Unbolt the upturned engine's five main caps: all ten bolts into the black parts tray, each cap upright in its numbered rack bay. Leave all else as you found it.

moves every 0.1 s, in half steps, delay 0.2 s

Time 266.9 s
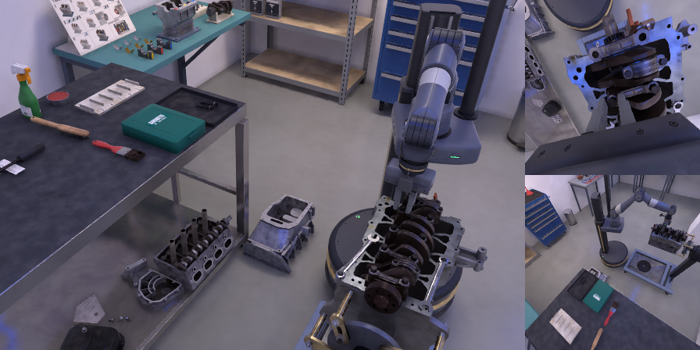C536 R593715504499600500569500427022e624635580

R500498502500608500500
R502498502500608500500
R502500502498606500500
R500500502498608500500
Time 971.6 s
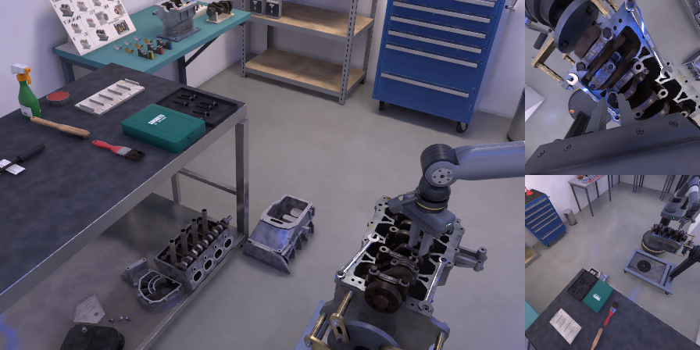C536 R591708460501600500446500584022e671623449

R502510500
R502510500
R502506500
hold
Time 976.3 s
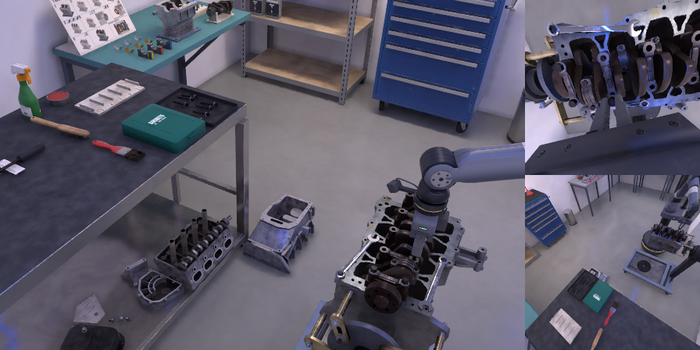C536 R591709460500600500535500594013e671623449

hold
hold
R502486500
R502472500
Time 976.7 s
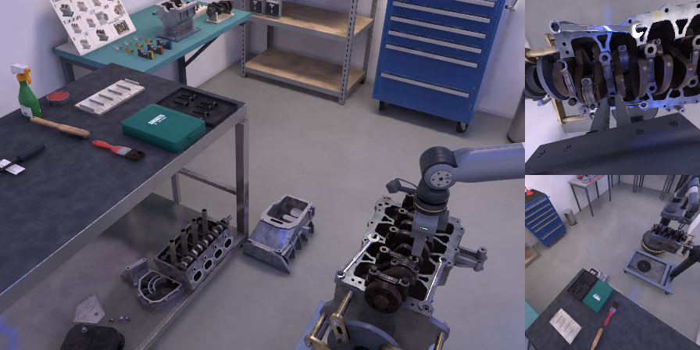C536 R591709460500600500535500594013e670623449

R504462501
R504454503
R504444503
R504436501
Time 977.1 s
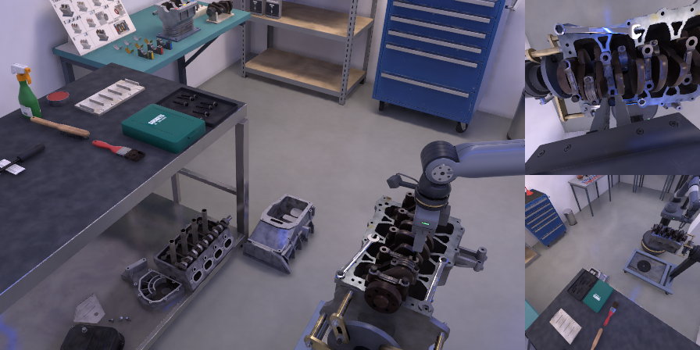C536 R591702460500600500535500594013e672622449

R504428501
R504426499
R504452501
hold
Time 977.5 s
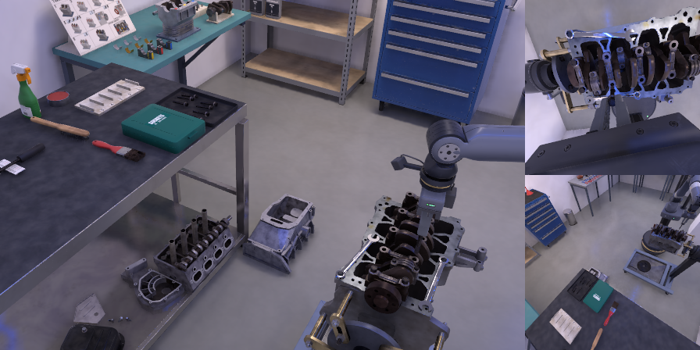C536 R591689460500600500535500594013e675620448

R502498500
hold
hold
B500496500
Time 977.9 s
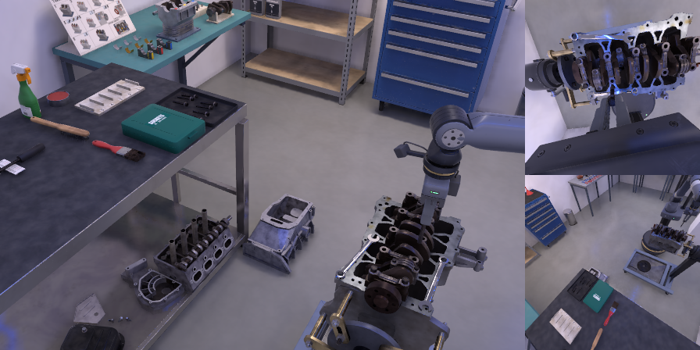C536 R592685460500600500535500594013e675620448

B500488500
B500478499
B500469499
B500461499
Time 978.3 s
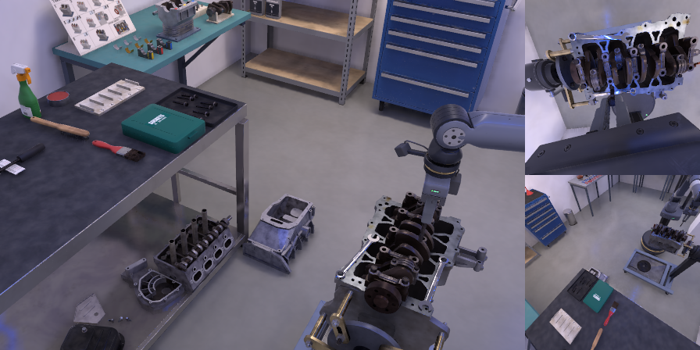C536 R594685464501600500535500594013e677620453

B500454499
B500447499
B500442499
B500437498
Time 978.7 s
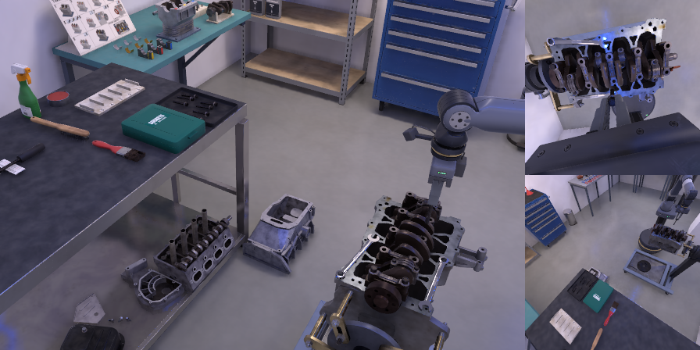C536 R603685482500600500535500594013e686620470

B500433498
B500430498
B500431498
B500430498
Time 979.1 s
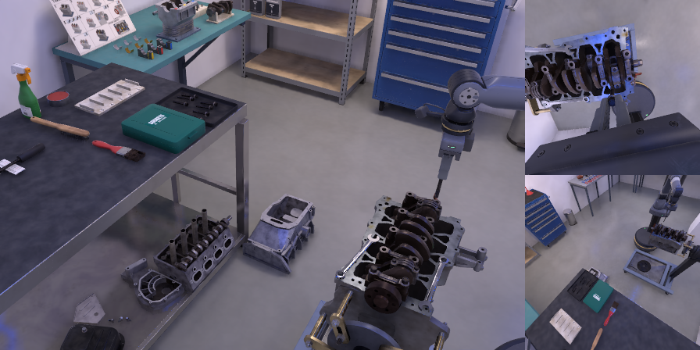C536 R616685509500600500536500593013e699620496

B500431498
B500434498
B500438499
B500441499
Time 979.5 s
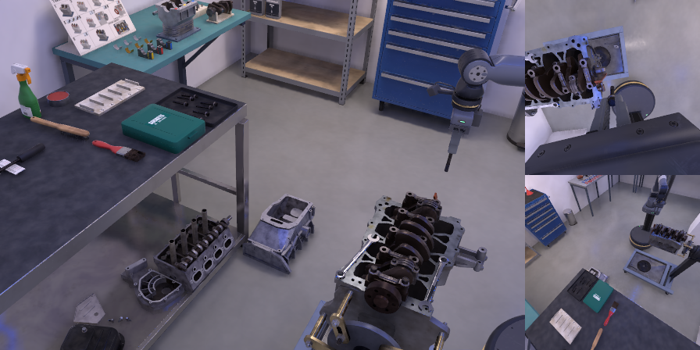C536 R631685539500600500536500593013e713620522

B500447498
R502498500 B500454498
B500462499
B500470500
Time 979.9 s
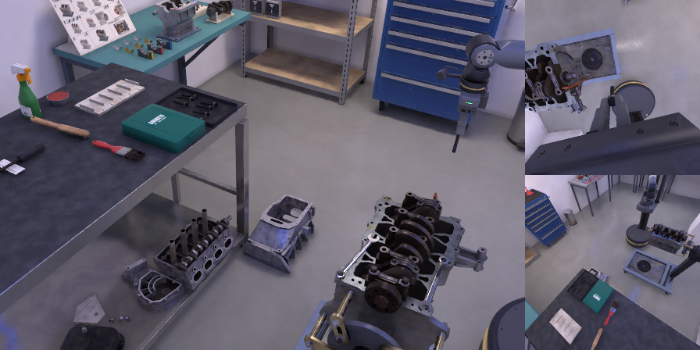C536 R641685557500600500537500593013e724620543

B500479500
B500488500
B501495500
B506493500
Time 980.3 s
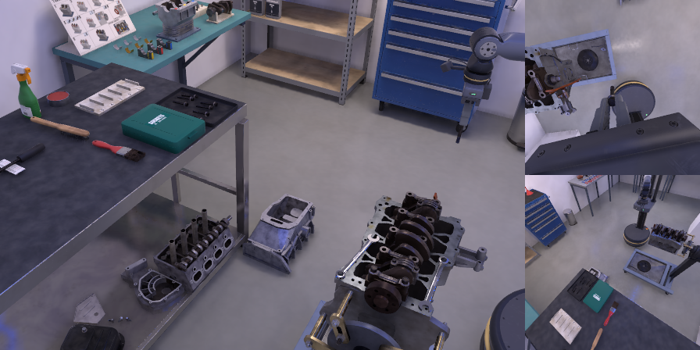C536 R645685566500600500537500593013e728620552

B515486500
B524477500
B531470500
B537464500
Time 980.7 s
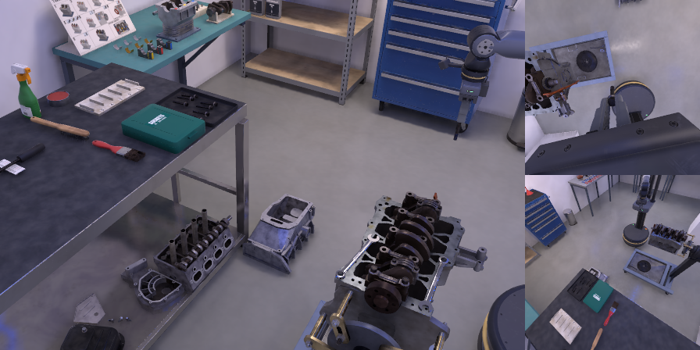C536 R643685573500600500537500593013e726620560

B541459500
B545455500
B546454500
B546456500
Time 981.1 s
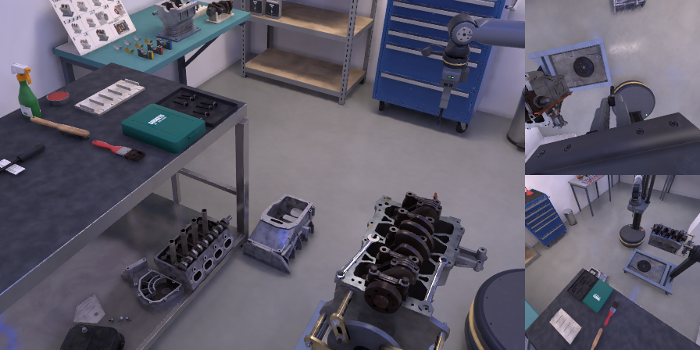C536 R636685597500600500537500593013e719620583

B544457500
B540460499
B534466499
B527473500
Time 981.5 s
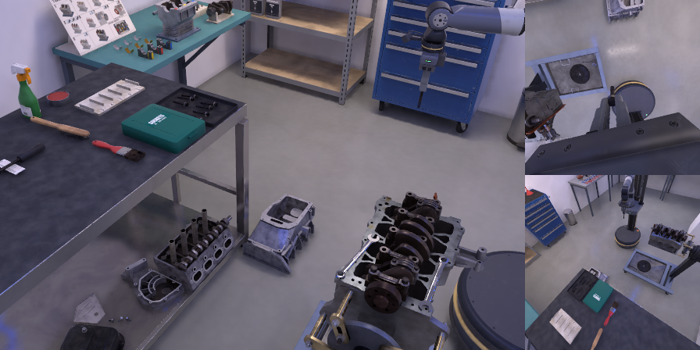C536 R627686623501600500537500593013e711620609

B519481500
B511489500
B505497500
B506500500
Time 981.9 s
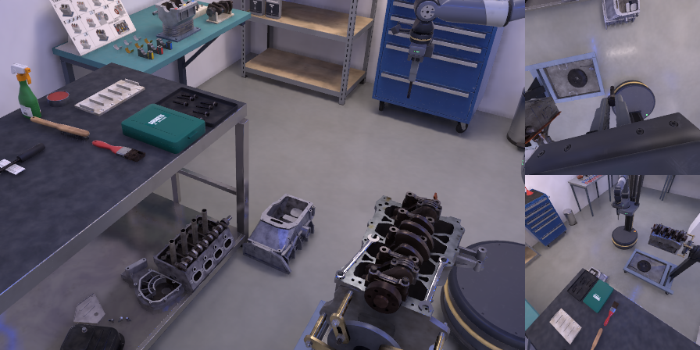C536 R624685635500600500537500593013e707620621

B513501500
B521500500
B528500500
B535500501
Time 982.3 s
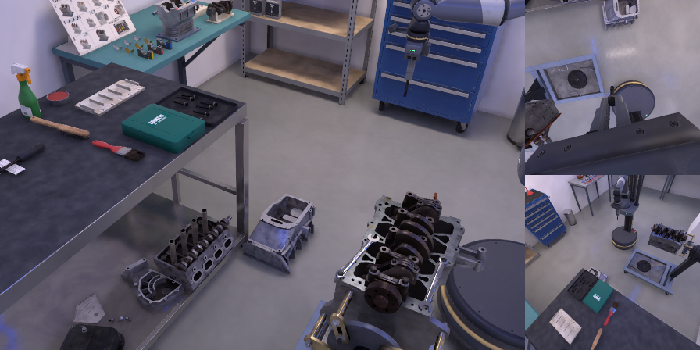C536 R620685636500600500537500593013e702620623

B541500501
B547500500
B552500500
B558500500
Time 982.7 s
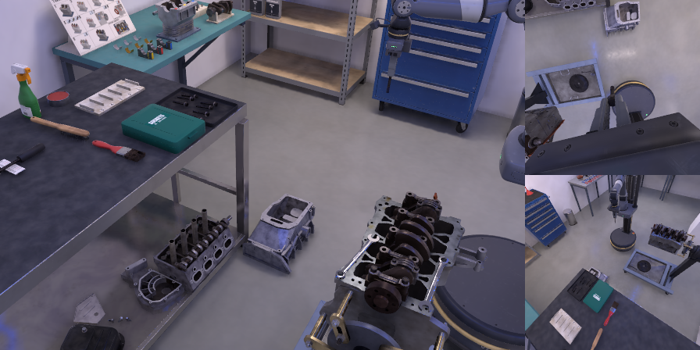C536 R604685645500600500537500593013e687620631

B562500500
B566500501
B568500501
B571500500
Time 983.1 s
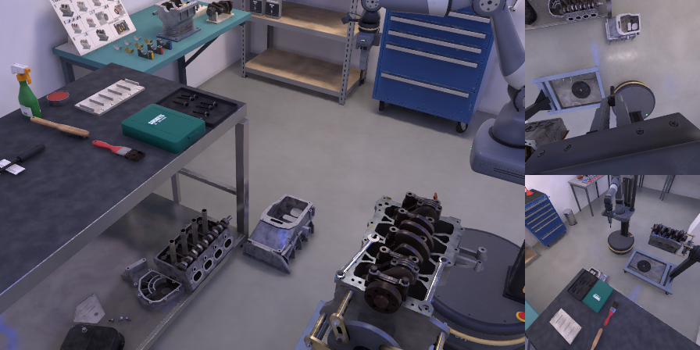C536 R581686657501600500536500593013e664620644

B571500500
B573500501
B573500501
B571500500
